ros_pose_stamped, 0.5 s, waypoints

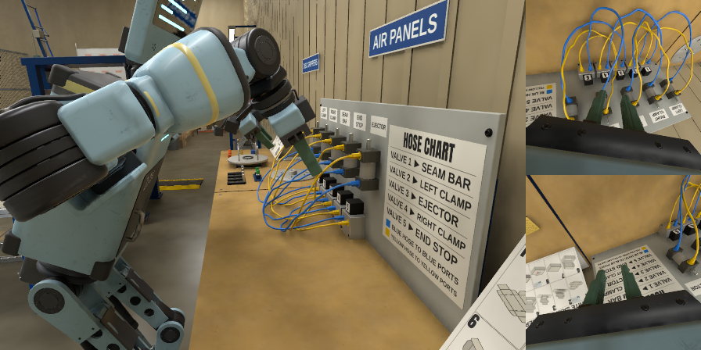R 475 -364 335, 50 15 -85, 1 98 18, 28. L 447 46 315, 62 33 -71, 1 91 42, 28. Base. Camera 332 -914 466, 10 96 -26, 99 -11 -3
right_pose: {position: {x: 0.4749, y: -0.3637, z: 0.3352}, orientation: {x: 0.028, y: 0.961, z: 0.085, w: 0.260}}
right_gripper: {position: 0.0284}
left_pose: {position: {x: 0.4474, y: 0.0465, z: 0.3147}, orientation: {x: 0.077, y: 0.922, z: 0.203, w: 0.319}}
left_gripper: {position: 0.0276}
base: {forward: 0.0000, left: 0.0000, turn_left: 0.000}

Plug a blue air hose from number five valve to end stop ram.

finished: true
